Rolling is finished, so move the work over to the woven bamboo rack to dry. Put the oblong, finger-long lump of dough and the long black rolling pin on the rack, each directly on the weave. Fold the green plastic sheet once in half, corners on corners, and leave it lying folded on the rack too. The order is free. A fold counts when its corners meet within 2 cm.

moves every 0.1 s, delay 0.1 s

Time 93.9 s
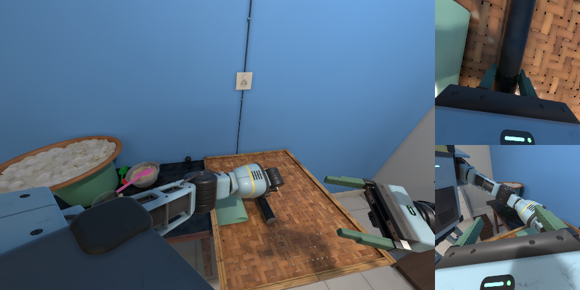C533 R563576303405507530528480594110e604605217 L551661375493591540599500517044e487589322

hold
L500500500
L500500500500500500500
L500498499
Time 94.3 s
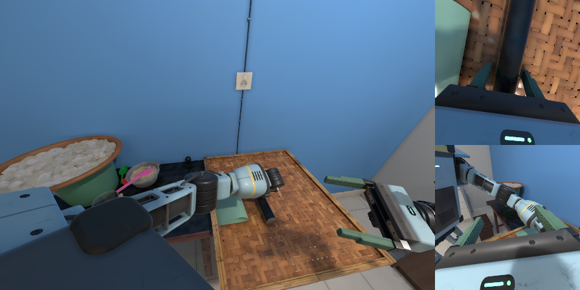C533 R563576303405507530528480594110e604605217 L551661375493591540599500517064e488589321

L501488495
L500477490
L496469486500502500500
L492467485500504500496
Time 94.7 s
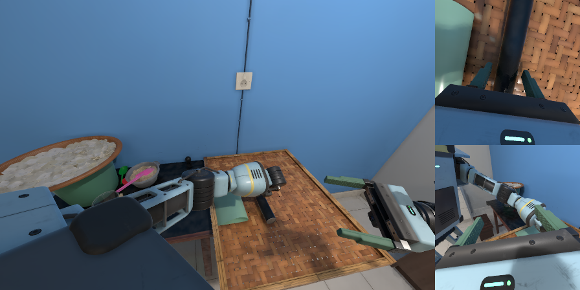C533 R563576303405507530528480594110e604605217 L551656373493591541599500517064e484588324

L489475489499509500500
L487485494499515500493
L484492496499517501500
L482495496499517501497
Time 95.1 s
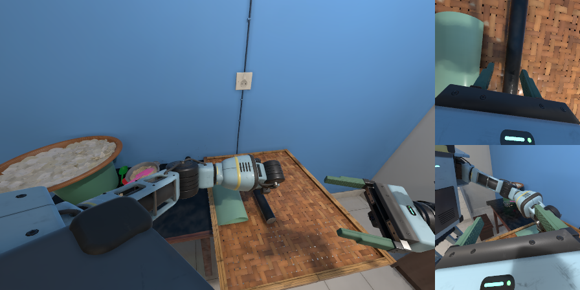C533 R563576303405507530528480594110e604605217 L547645368498591541600500506056e471586332

L481495497500517500500
L479496498500518500496
L480496497499518500500
L480496496499517501497
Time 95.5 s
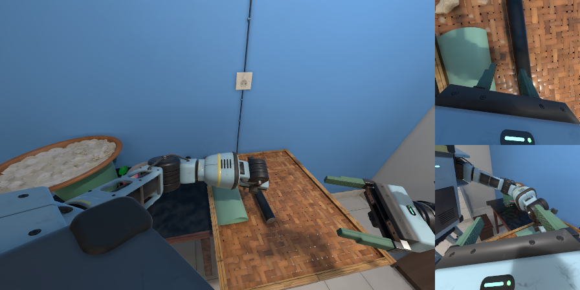C533 R563576303405507530528480594110e604605217 L539643367508591540598500480049e456585336

L480497496499517501500
L480499497499517500497e468491504
L480500498500517500500
L480499498500518500496
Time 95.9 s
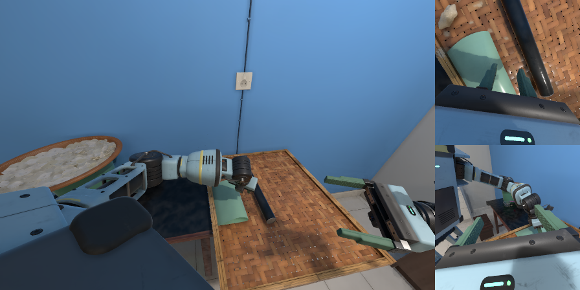C533 R563576303405507530528480594110e604605217 L529641365519592535587501451043e442582338

L480501497499518500500
L480502497499517500500
L480504497500517500500
L481504497500517501496
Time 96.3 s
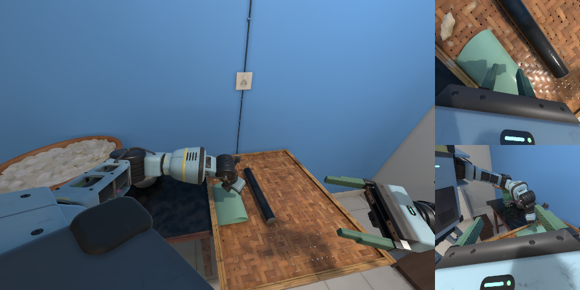C533 R563576303405507530528480594110e604605217 L520642364527592528571500430039e429580338

L481505498500517501500
L481505498500517500500
L481507498500517500500
L481508498500517500496
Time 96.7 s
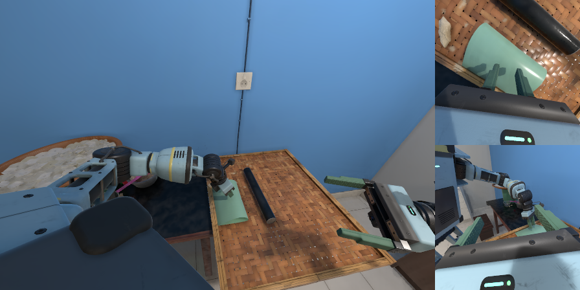C533 R563576303405507530528480594110e604605217 L512644363533592520550501413035e419577336

L481509497500517501500
L482508498500517501500
L486507499500513500500
L490505499500509500500
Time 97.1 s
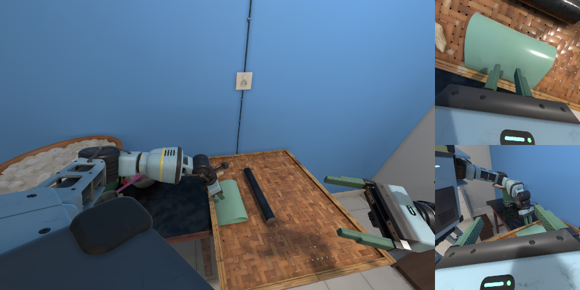C533 R563576303405507530528480594110e604605217 L504647362537592511525501403031e412576334

L495503499500505500500
L498501500500502500503
hold
hold
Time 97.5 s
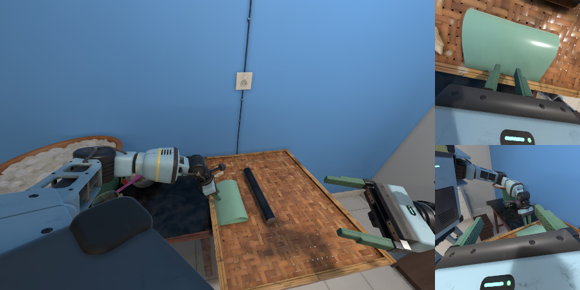C533 R563576303405507530528480594110e604605217 L501649361538592507517501401032e410575333

L500500500500499500496
hold
hold
hold
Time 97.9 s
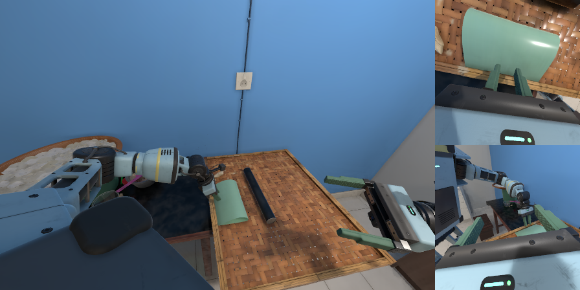C533 R563576303405507530528480594110e604605217 L501649361538592507517501402030e410575333

L501509501499501501500
L502519502
L502522501
L501520501e508506501
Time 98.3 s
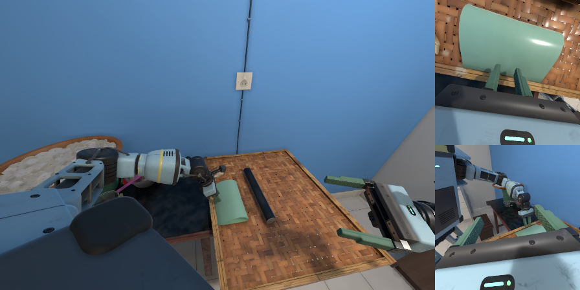C533 R563576303405507530528480594110e604605217 L501652362537593506516500401030e412577333

L501518501
L501514501
L499508500500500501500
hold
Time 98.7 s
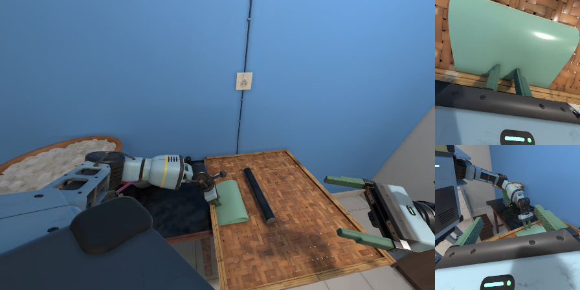C533 R563576303405507530528480594110e604605217 L502661362537593506516500401030e415580333

hold
hold
hold
L500501500
hold
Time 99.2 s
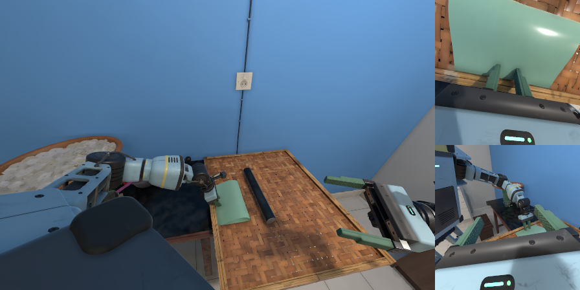C533 R563576303405507530528480594110e604605217 L502662362536593506516500401030e415580334

L503502500
L508502502
L511502504
L511502505
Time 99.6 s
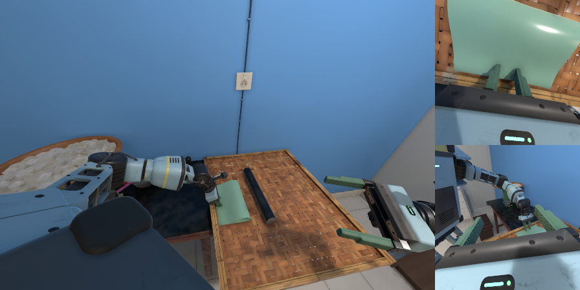C533 R563576303405507530528480594110e604605217 L503662363536593506516500401030e417581334

L511502505
L511502505
L509502503
hold
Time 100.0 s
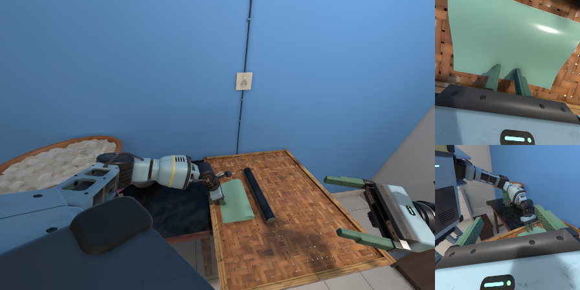C533 R563576303405507530528480594110e604605218 L508662365536593506516500401030e421582335

hold
hold
L499496500
L498491500500500500503
L497486500
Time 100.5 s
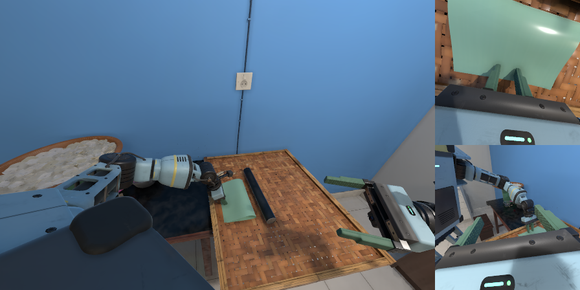C533 R563576303405507530528480594110e604605217 L509662365536593506516500401030e422582335

L496483499500500500507
L494475499
L492471499500500500504
L493475499
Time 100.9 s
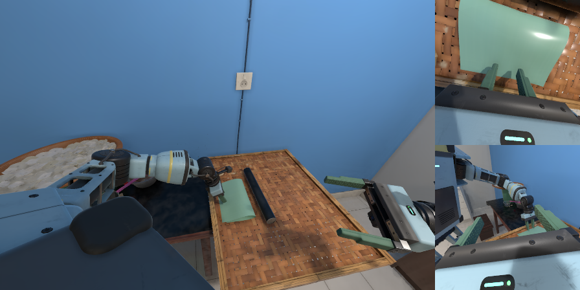C533 R563576303405507530528480594110e604605217 L507653365536593506516500401040e418579335

L495482499
L497491499
hold
hold
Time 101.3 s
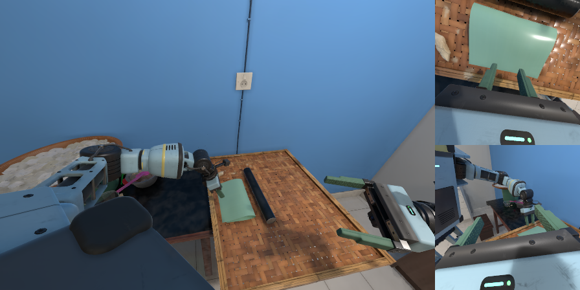C533 R563576303405507530528480594110e604605217 L505645364536593506516500401044e414575335

L506499501498496499504
L511497502496491499512
L515497503495487499500
L518496504495484499508
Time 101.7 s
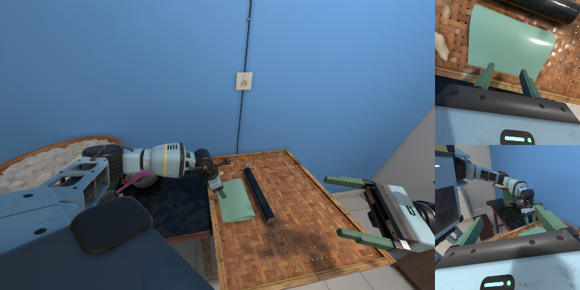C533 R563576303405507530528480594110e604605217 L506645364537593506521498402055e416575336

L520496504495483499500
L520496504495484499508
L519496504494484499500
L519495503494483498508e518500504
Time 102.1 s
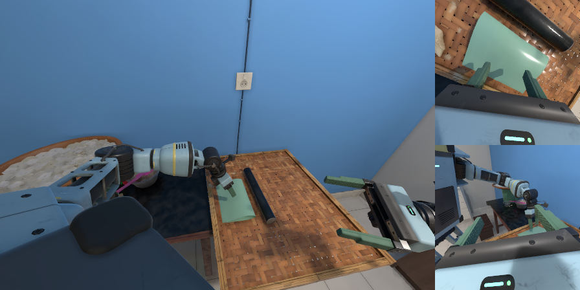C533 R563576303405507530528480594110e604605217 L515643366536593508546489412072e423577337

L519496503494483498500
L520497504495484499507
L520498504495484499500
L520496504495483498505
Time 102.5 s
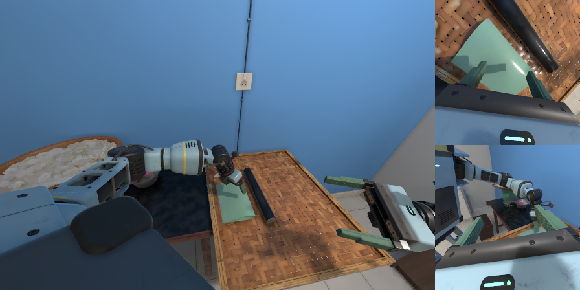C533 R563576303405507530528480594110e604605217 L524642368536593508566481428087e432578339

L519497504495483497500
L519498503495484497504
L519498504496484496500
L520498505497484495503
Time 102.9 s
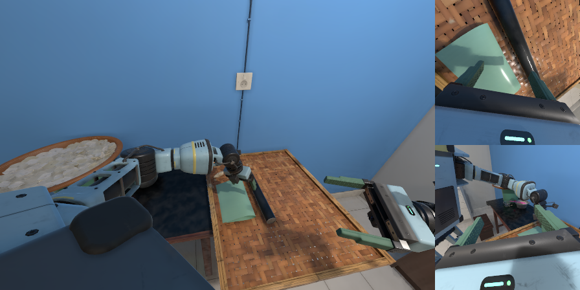C533 R563576303405507530528480594110e604605217 L533640369537592511582473449096e439580339

L520499504497483495500
L520499504498483495503
L520498504498484495500
L520499504497484495504
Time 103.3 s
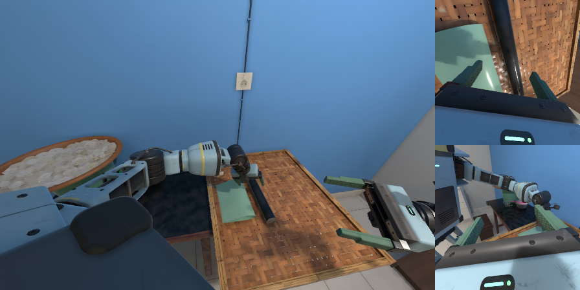C533 R563576303405507530528480594110e604605217 L540640371540590516589466470102e446582338

L520499505497484495500
L519499505497484495503
L518500504498483495500
L516503504498484495500e515502497
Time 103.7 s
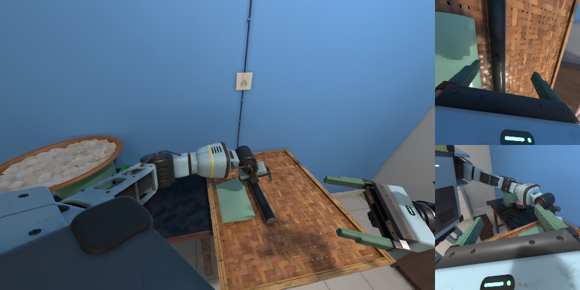C533 R563576303405507530528480594110e604605217 L550639374542588523590457497109e454584337

L513509503498489496500
L509515502499494498500
L504522501
L501525500
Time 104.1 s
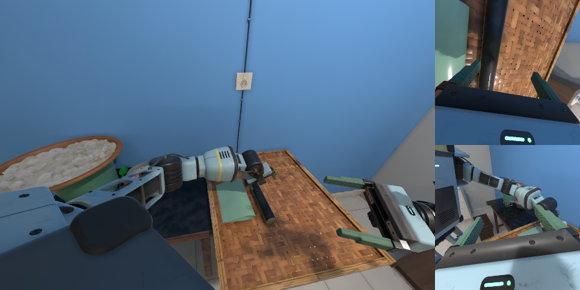C533 R563576303405507530528480594110e604605217 L556643375542586528587453514109e460586335

L499525500
L499521500
L494512499
L487504498
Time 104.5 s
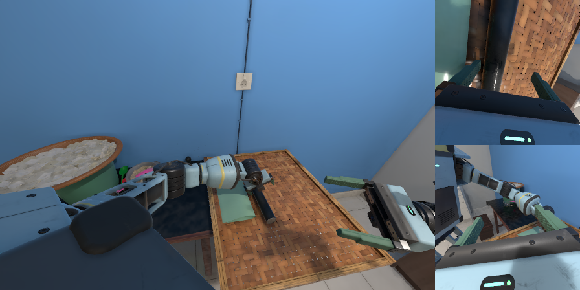C533 R563576303405507530528480594110e604605217 L556653375542586528587453514109e462590333

L484500498
L484500497
L484500497
L484500497
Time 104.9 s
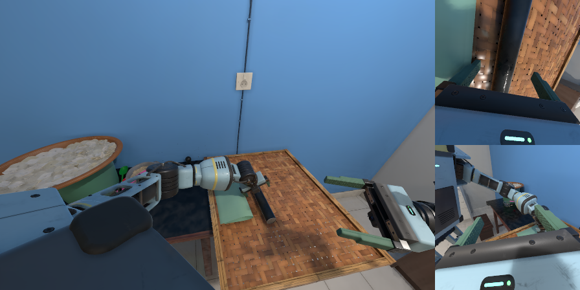C533 R563576303405507530528480594110e604605217 L551654374542586528587453514109e455591334

L485500498
L487500498
L497499499
L507497501
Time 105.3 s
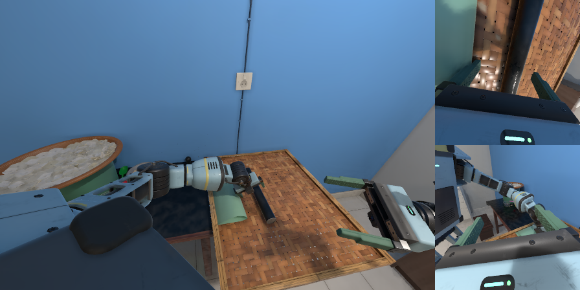C533 R563576303405507530528480594110e604605217 L544654373542586529587453514109e448591334

L509488501
L503478501
L491470499
L478470496500499500491e474484508
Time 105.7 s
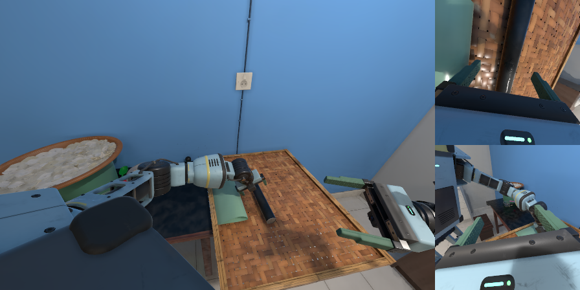C533 R563576303405507530528480594110e604605217 L546650373542586528587453514109e449589335

L464482494499500501500
L453499492499500502489
L447506491
L449507491499500501496
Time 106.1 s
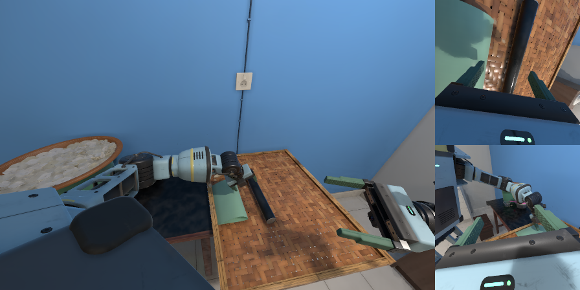C533 R563576303405507530528480594110e604605217 L531641371541587528588454515094e434584337

L457512493
L469518494500500501500
L484522497500500501500
L495524500
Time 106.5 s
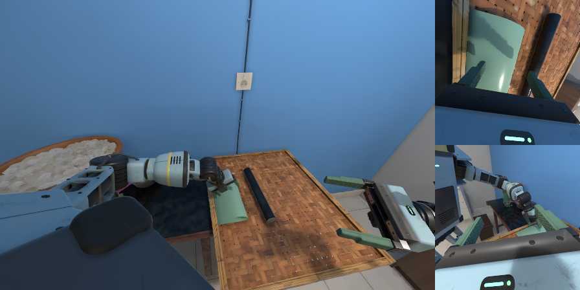C533 R563576303405507530528480594110e604605217 L512646367540587528588455515090e417583333

L500521500
L500516500e504503500
L500508500
L500502500
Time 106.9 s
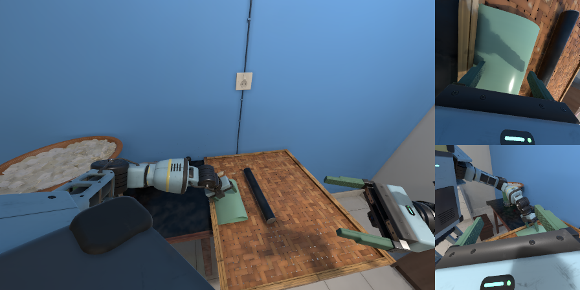C533 R563576303405507530528480594110e604605217 L511655367539588528588455515090e417586332

hold
hold
hold
hold
L502502500500501501500
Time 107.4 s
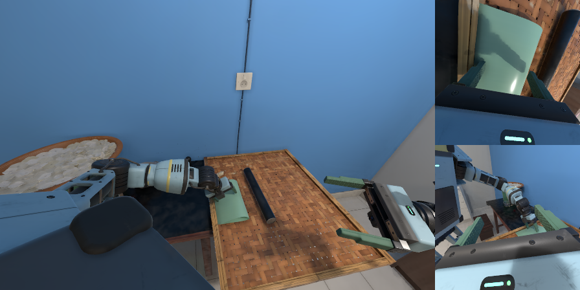C533 R563576303405507530528480594110e604605217 L511656367539588528588455515090e418586332

L504504501
L503505501
L501505500499500501500
L501508500498500507500
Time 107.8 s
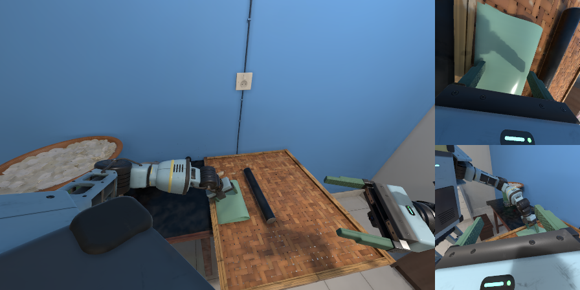C533 R563576303405507530528480594110e604605218 L512657368539588528589456515090e419587333

L503509500498500513500
L503509500498500515500
L503508500497500514505
L503506501497500513500
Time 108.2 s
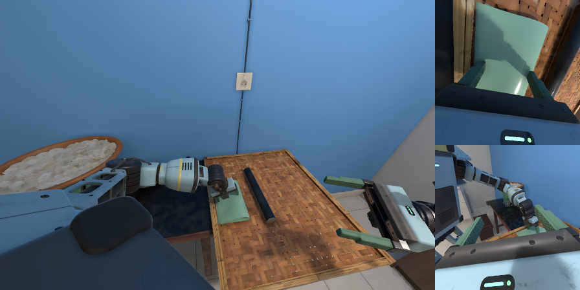C533 R563576303405507530528480594110e604605218 L513659368524594525595472515090e427587335

L504505501498500513504
L504505501499500511500
L504504501499500510506
L504505501499499510500
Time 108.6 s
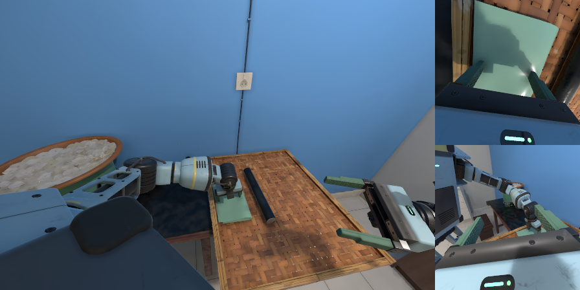C533 R563576303405507530528480594110e604605217 L514661368508597522598489516096e439588336

L504506501499500509506
L502506500499500505500
L500505499
hold
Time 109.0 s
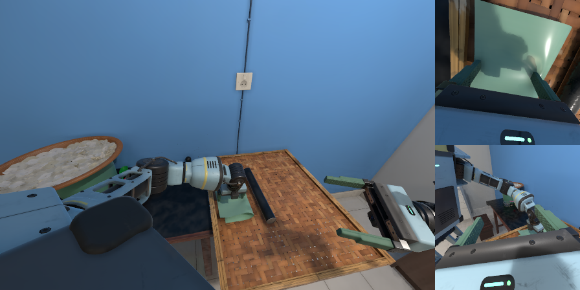C533 R563576303405507530528480594110e604605218 L516663369494598520599502516108e448588336

hold
hold
L499495500
L499489500
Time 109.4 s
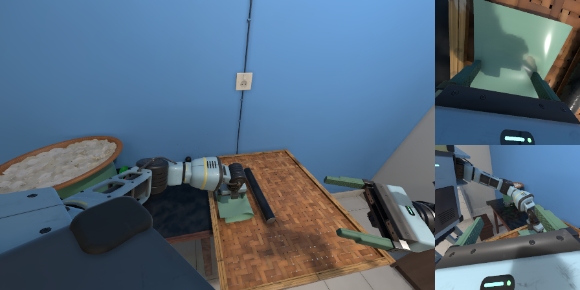C533 R563576303405507530528480594110e604605218 L516663368495598520599502517108e447588336

L500481500
L501476499500500500500
L509471502500500497500
L520471504501500493500
